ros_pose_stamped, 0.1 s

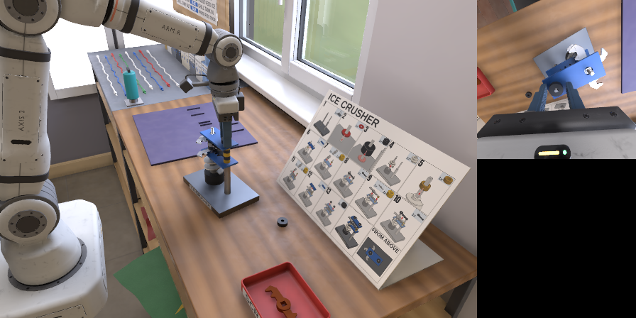R 514 64 192, 1 0 -100, 17 99 0, 35. Camera 266 -694 643, 29 79 -54, 94 -35 0
pose: {position: {x: 0.5142, y: 0.0637, z: 0.1924}, orientation: {x: 0.084, y: 0.996, z: 0.000, w: 0.004}}
gripper: {position: 0.0351}

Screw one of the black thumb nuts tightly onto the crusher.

pose: {position: {x: 0.5143, y: 0.0637, z: 0.1932}, orientation: {x: 0.062, y: 0.998, z: 0.000, w: 0.004}}
